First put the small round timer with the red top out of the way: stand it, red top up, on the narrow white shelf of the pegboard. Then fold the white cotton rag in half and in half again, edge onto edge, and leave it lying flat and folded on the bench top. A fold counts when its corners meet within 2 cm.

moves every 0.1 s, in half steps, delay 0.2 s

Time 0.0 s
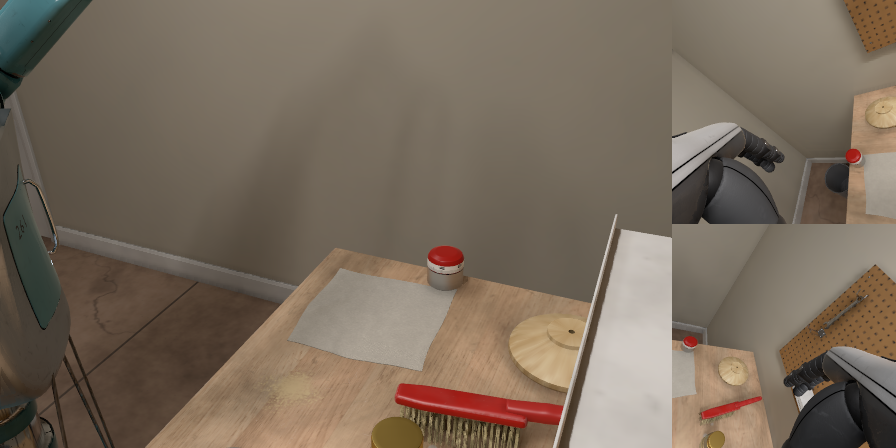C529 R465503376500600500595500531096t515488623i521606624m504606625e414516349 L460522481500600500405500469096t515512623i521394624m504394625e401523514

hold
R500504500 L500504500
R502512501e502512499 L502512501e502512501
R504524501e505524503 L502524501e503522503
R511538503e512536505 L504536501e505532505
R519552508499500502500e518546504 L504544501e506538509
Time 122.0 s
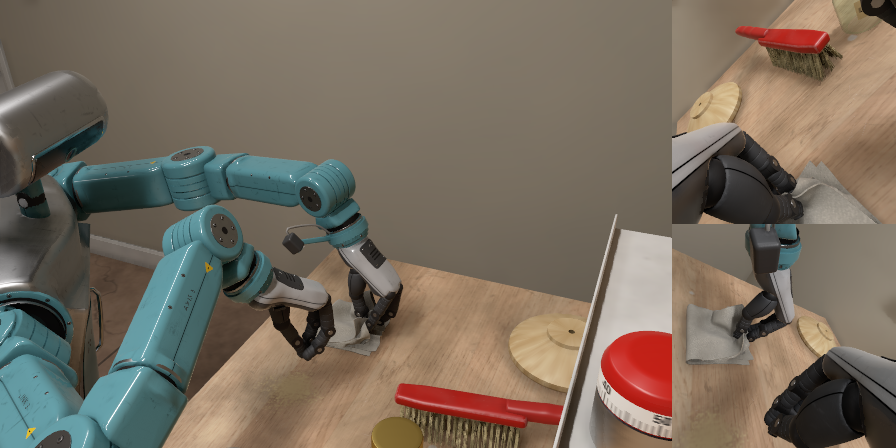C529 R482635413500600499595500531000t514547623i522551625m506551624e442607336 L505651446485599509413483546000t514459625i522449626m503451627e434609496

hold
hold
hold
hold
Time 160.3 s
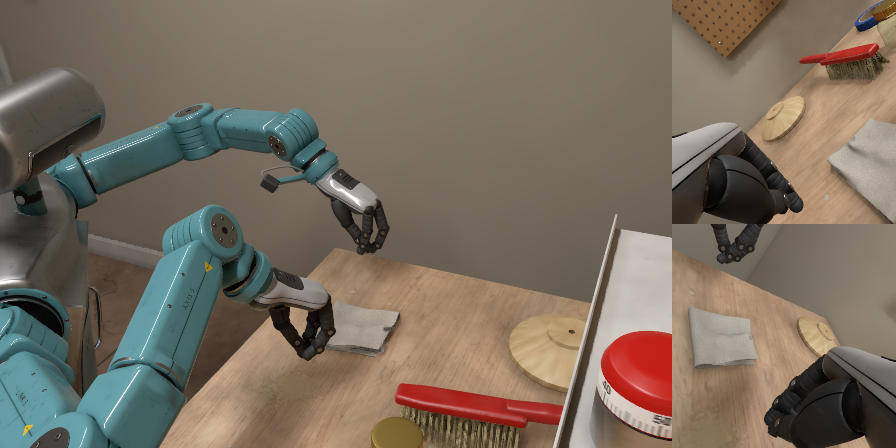C529 R482635413500600500595500531000t514547623i522551625m506551624e442606336 L505635475515599492414517548000t511446620i519458621m502447626e427605541

Lt506478487i498513493
Lt506481489i499511494m502512494
Lt506482490
Lt505485492i499509495m503511495
Lt506487494i499508496m504509496
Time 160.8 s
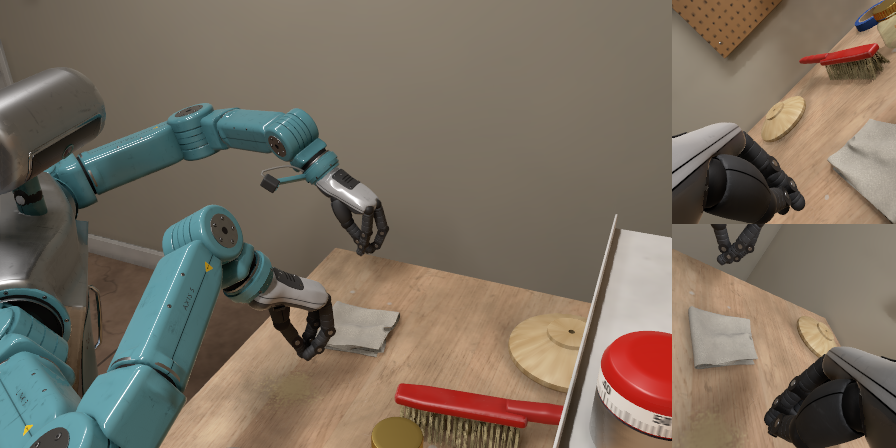C529 R482635413500600500595500531000t514547623i522551625m506551624e442606336 L505635475515599492414517548000t512446620i521458622m502448626e427605542

Lt506487493m503510495
Lt505484491i499510494m502512493
Lt504485492i498509495m501511494
Lt504484492i498510495
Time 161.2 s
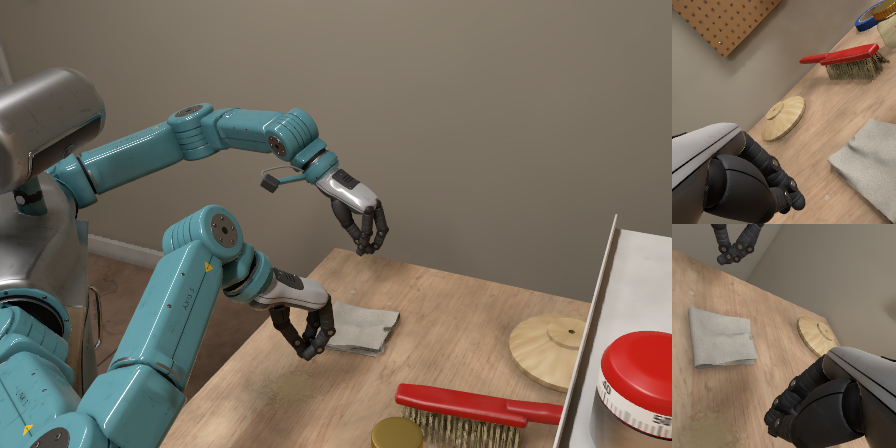C529 R482635413500600500595500531000t514547623i522551625m506551624e442606336 L505635475515599492414517548000t514446620i522457622m503448626e427605542

Lt505481489i498513493m502512493
Lt505485492i499510495m502511494
hold
Lt505480488i498513493m500513493
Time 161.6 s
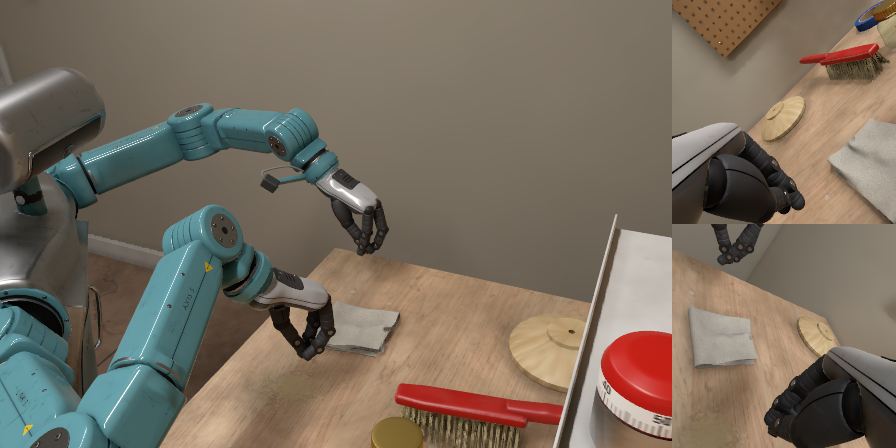C529 R482635413500600500595500531000t514547623i522551625m506551624e442606336 L505635475515599492414517548000t514445620i521457622m505448626e427605542

Lt505487493i499509495m503510495
Lt505491496i499506497m503507496
hold
Lt505486492i499510495m502510494
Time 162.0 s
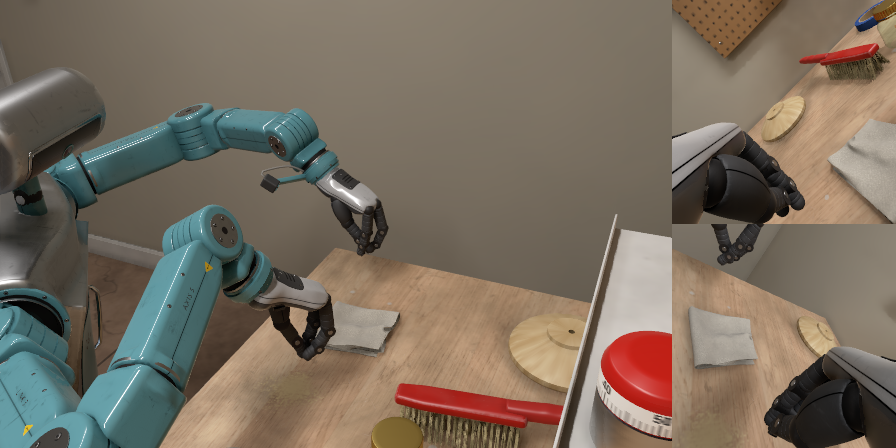C529 R482635413500600500595500531000t514547623i522551625m506551624e442606336 L505635475515599492414517548000t513445620i520457622m502449626e427605542

Lt506485492i500511494
Lt506484491i499511494m503511494
Lt506483490i499512493m502511494
Lt505481489i498513493m502512493
Lt505479487i498514492m501513493
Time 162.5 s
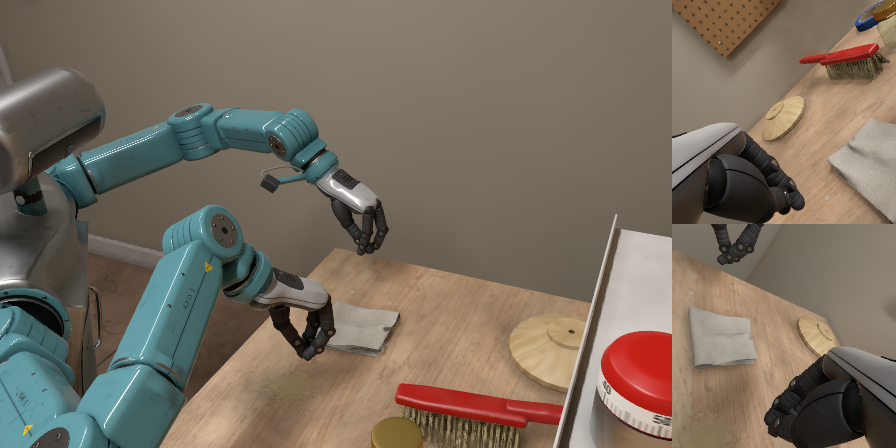C529 R482635413500600500595500531000t514547623i522551625m506551624e442606336 L505635475515599492414517548000t514445620i521457622m504448626e427605542

Lt505478486i498515491m500514492
Li498514492
R502502499504498499500
R503506497505496497500 Li498514492
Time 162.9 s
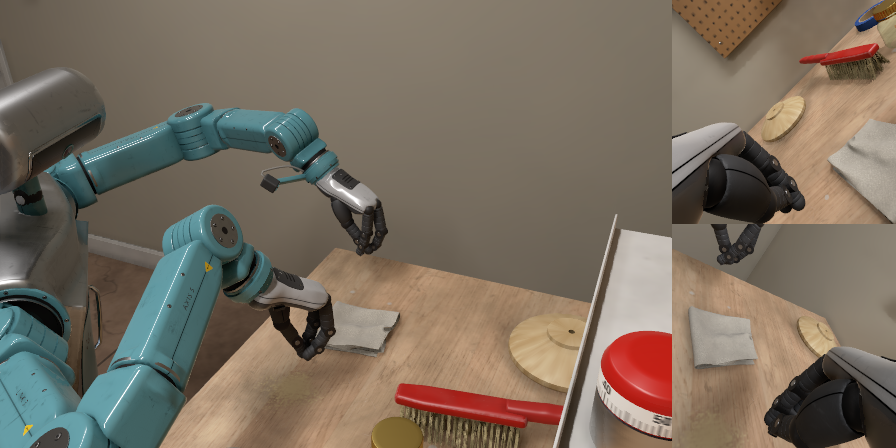C529 R482635413500600500595500531000t514547623i522551625m506551624e442606336 L505635475515599492414517548000t515445620i521458622m506449625e427605542

R507512496507494496500 Lm499513493
R509518496511494495500
R511522495514492492500
R513522495514490492500 Lt505486492i499509495m503509495
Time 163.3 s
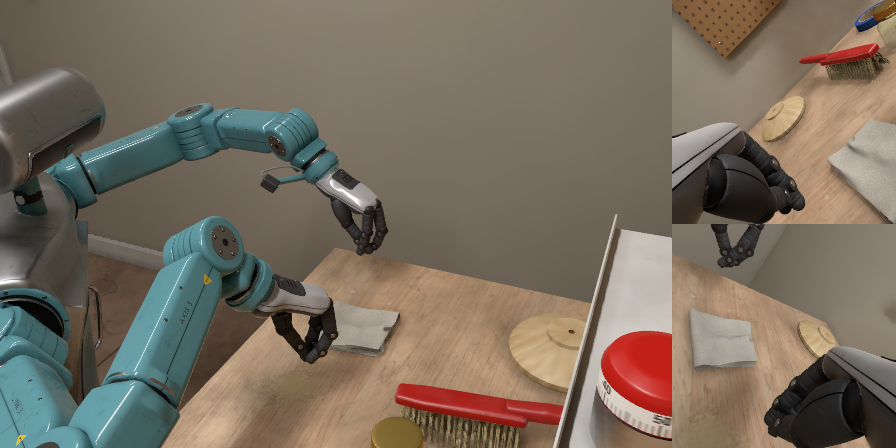C529 R483637412502600504594497534000t514547623i522551625m506551624e440608334 L505635475515599492414517548000t513444619i521458622m503450625e427605541

R513522493514490492500 Lt506488494i499508496m503508496
R513524493516490492500 Lt506487493i499509495m503508495
R509518494 Lt505484491i499512494m502510494
hold
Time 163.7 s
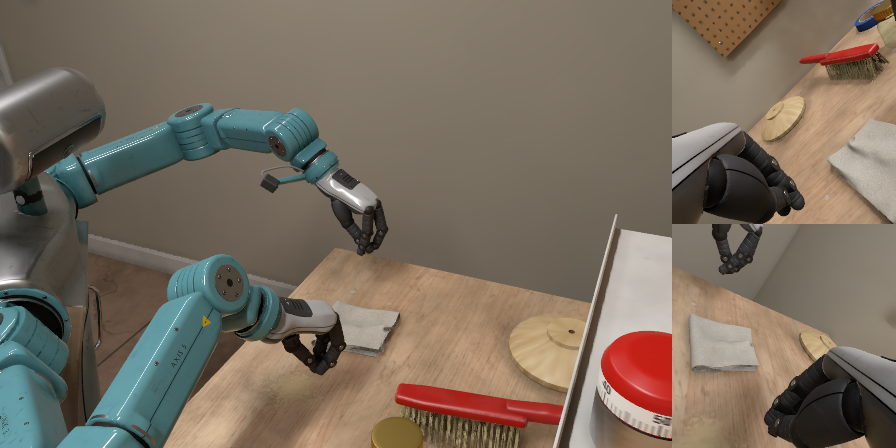C529 R486642411507599515591487540000t514547623i522551625m506551624e433614329 L505635475515599492414517548000t513444619i520457622m503450625e427605541

R500502500502500499500 Lt505481488i498514492m501511493
R500500500
Lt505478486i498515491m499512493
hold
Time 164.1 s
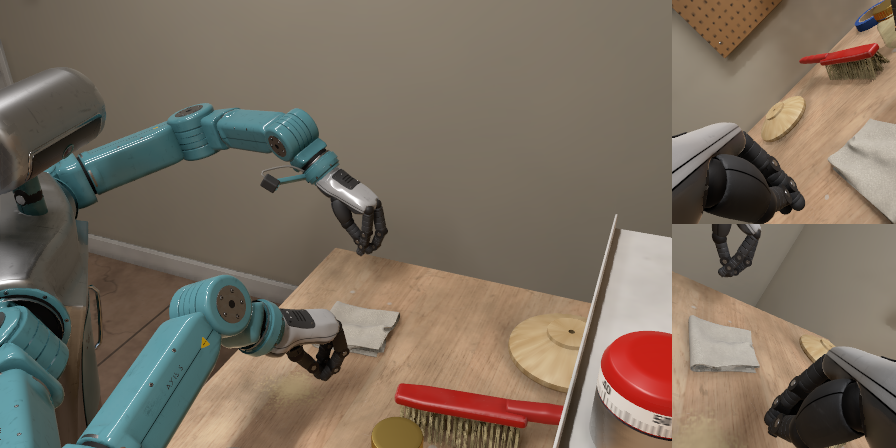C529 R487644411509598519590484541000t514547623i522551625m506551624e430617327 L505635475515599492414517548000t515444620i521458622m506450625e427605541

R506508498505496497500 Li498514492
R513518495511492493500
R513524493513490495500
R511522495513492495500
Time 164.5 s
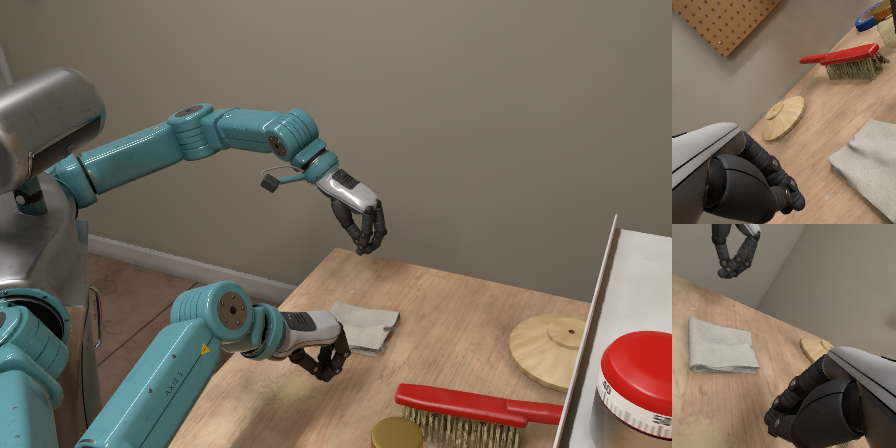C529 R488645411510597521589482542000t514547623i522551625m506551624e429617327 L505635475515599492414517548000t516445620i521458622m507451624e427605541

R509516496511494493500 Lt504478486
R505512497509494496500
hold
R500502500502500499500
